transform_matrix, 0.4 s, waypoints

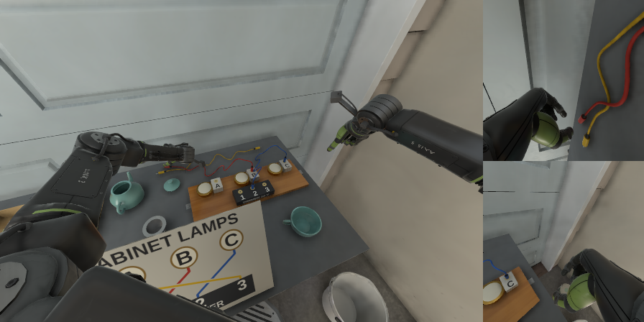R 640 -152 248, 5 26 -96, 90 -43 -7, 20, tips 15 22 124, 15 71 125, 6 44 74, -10 40 66, -22 39 59. L 542 548 47, -28 69 -67, -89 -44 -8, 10, tips 15 -29 124, 15 -65 125, 6 -43 75, -10 -41 66, -22 -38 60. Base. Head 17 46. Camera 103 25 643, 66 20 -72, 29 -96 0
right matrix: 0.429 0.902 0.049 0.640 0.865 -0.426 0.264 -0.152 0.259 -0.071 -0.963 0.248; gripper: 0.020; thumb: 0.015 0.022 0.124; index: 0.015 0.071 0.125; middle: 0.006 0.044 0.074; ring: -0.010 0.040 0.066; little: -0.022 0.039 0.059
left matrix: 0.349 -0.893 -0.282 0.542 -0.576 -0.442 0.688 0.548 -0.739 -0.078 -0.669 0.047; gripper: 0.010; thumb: 0.015 -0.029 0.124; index: 0.015 -0.065 0.125; middle: 0.006 -0.043 0.075; ring: -0.010 -0.041 0.066; little: -0.022 -0.038 0.060
base: 0.000 0.000 0.000
head: 0.299 0.799

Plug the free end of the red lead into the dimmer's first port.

right matrix: 0.429 0.902 0.054 0.641 0.866 -0.427 0.260 -0.153 0.257 -0.065 -0.964 0.248; ring: -0.010 0.040 0.065; little: -0.021 0.039 0.059
left matrix: 0.354 -0.893 -0.278 0.542 -0.570 -0.442 0.692 0.546 -0.741 -0.086 -0.666 0.008; little: -0.021 -0.038 0.059
